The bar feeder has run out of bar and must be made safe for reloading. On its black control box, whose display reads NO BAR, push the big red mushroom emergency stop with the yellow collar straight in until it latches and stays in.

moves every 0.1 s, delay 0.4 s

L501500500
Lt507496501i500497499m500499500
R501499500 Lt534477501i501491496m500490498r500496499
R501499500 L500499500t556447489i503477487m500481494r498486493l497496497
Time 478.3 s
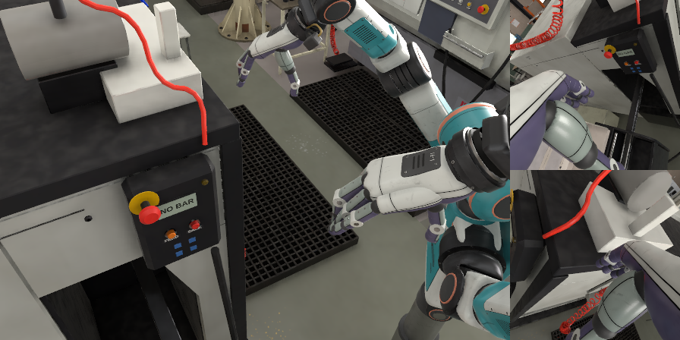C544 R505621441500600500404500529093t515490622i521603619m504605623r487605619l472602598e583627466 L540602337500600500596500471093t515510622i521397619m504395623r487394619l472399598e602623312

Lt550422469i505471479m500465482r497476485l494491493
Lt514414455i504474478m500470481r496471477l491485487
Lt485435462r497479481l492486485
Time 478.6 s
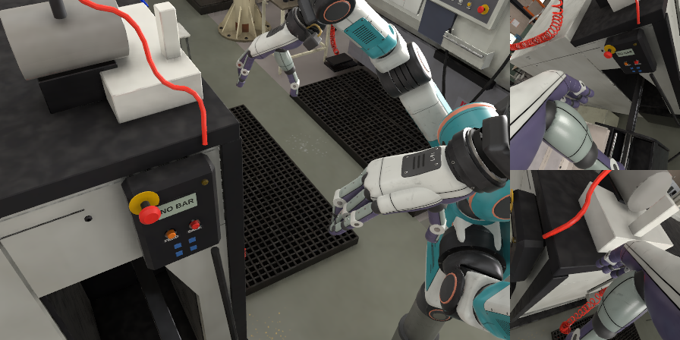C544 R505621441500600500404500529093t515490622i521603619m504605623r487605619l472602598e583627466 L540603337500600500596500471093t517509622i521396619m504395623r487394619l472399598e602623312

Lt480467481i501497497m501491491r498494494l495494494
Lt488491496i499505506r499499498l498498497
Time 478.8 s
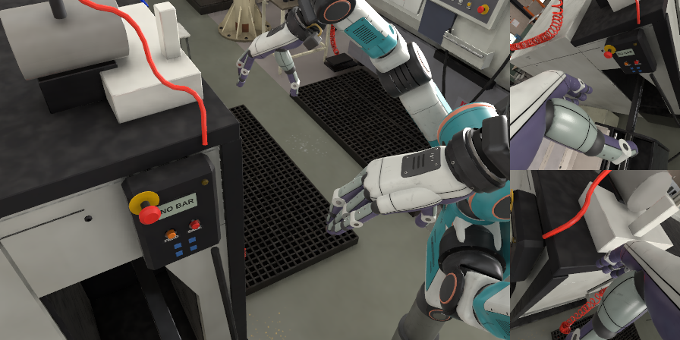C544 R505621441500600500404500529093t515490622i521603619m504605623r487605619l472602598e583627466 L540602336500600500596500471081t563476619i523380611m504380619r486385615l470396597e602623312

Lt495507507i494524520m499512510r500506506l499502502
Lt491522512i491553527m499566522r502545521l502520514
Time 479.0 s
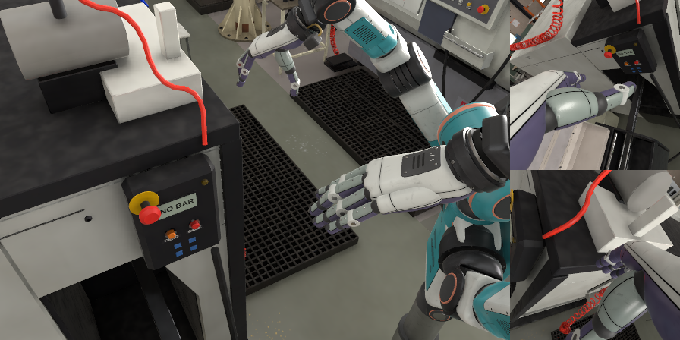C544 R505621441500600500404500529093t515490622i521603619m504605623r487605619l472602598e583627466 L540602337500600500596500471042t577418586i526363596m504358605r484365601l464386589e602623312

Lt481535510i492570519m501596502r506588507l510557516
Lt470543499i498562505m503588473r508593476l516575494
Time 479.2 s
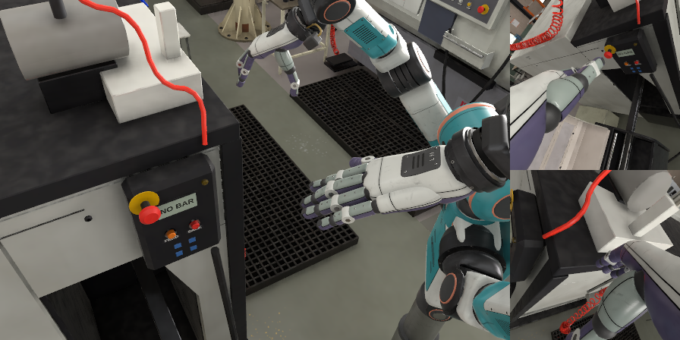C544 R505621441500600500404500529093t515490622i521603619m504605623r487605619l472602598e583627466 L540602337500600500596500471026t561399575i526362595m504354601r483362597l461382584e602623312

Lt472536493i500536497m499548467l515562473
Lt484520495i501513497m500517480l513528474
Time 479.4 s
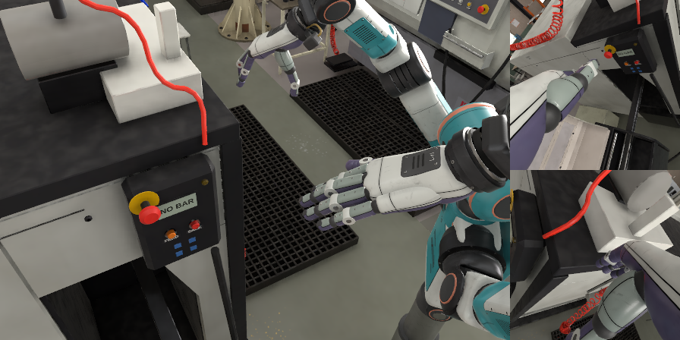C544 R505621441500600500404500529093t515490622i521603619m504605623r487605619l472602598e583627466 L540602337500600500596500471023t559400578i524369603m504356602r483363598l461382584e602623312

Lt493508497i500505499m501504492r501505491l507508485
Lt496504498i500504499r500502493l503502494
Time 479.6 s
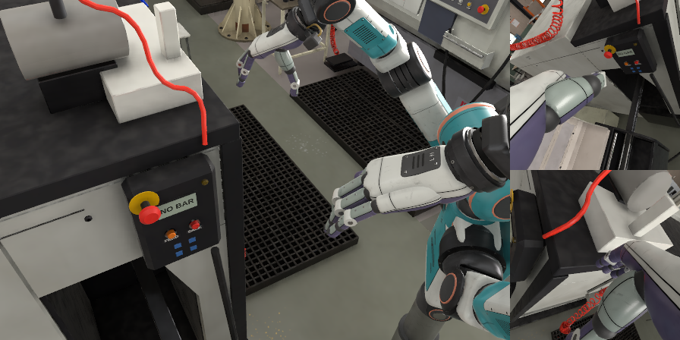C544 R505621441500600500404500529093t515490622i521603619m504605623r487605619l472602598e583627466 L540602337500600500596500471000t549419587i517412623m506415622r485409618l465406600e602623312

L496503501502500502500l502501496
L489509502506499504500t498502499i500501500l500501498
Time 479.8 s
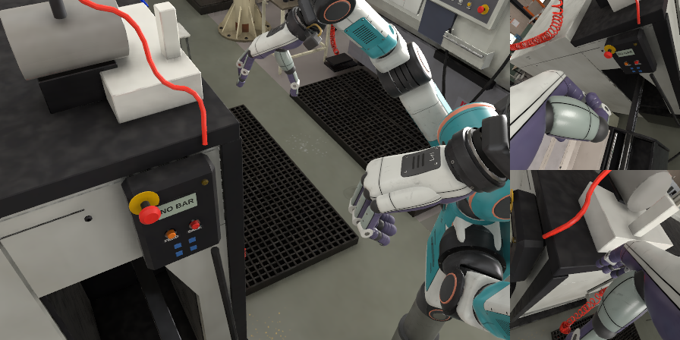C544 R505621441500600500404500529093t515490622i521603619m504605623r487605619l472602598e583627466 L540602337500600500596500471000t527449583i517446620m505461592r491465587l477464581e602623312

L481516502511499507500l500500499
L473522502514499509500
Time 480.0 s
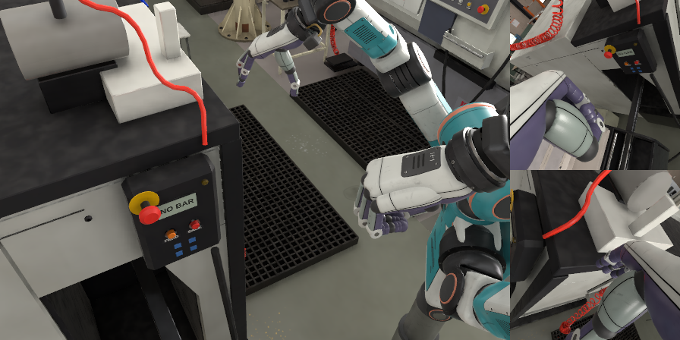C544 R505621441500600500404500529093t515490622i521603619m504605623r487605619l472602598e583627466 L540602336500600500596500471000t524452581i518448620m506463589r491467583l480466575e602623312

L470524503515499510500
L469524505516499510500
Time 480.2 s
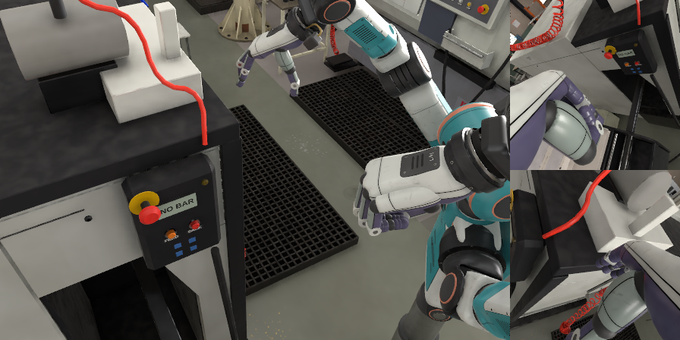C544 R505621441500600500404500529093t515490622i521603619m504605623r487605619l472602598e583627466 L538603337498600502596503471000t522455580i518450619m506463587r491468579l481468571e602625309

L470524507516499511500
L470525507515499511500
